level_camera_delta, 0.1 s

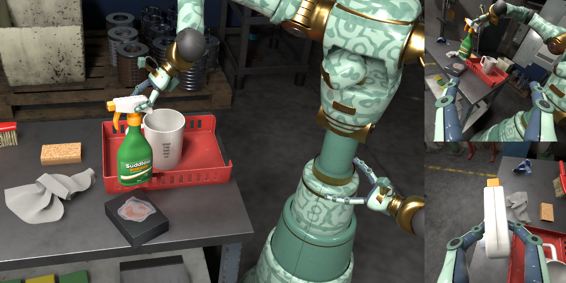R -131 535 822, -64 70 -32, -45 -1 89, 17, tips 0 -13 96, 0 15 96. L 287 570 655, -72 7 69, 63 -35 69, 83, tips 0 50 96, 0 -49 97. Camera 1714, 4 60 80, 100 -6 0

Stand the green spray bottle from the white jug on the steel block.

R496537478500495500485t500527482i500462469 L500500500500500500500
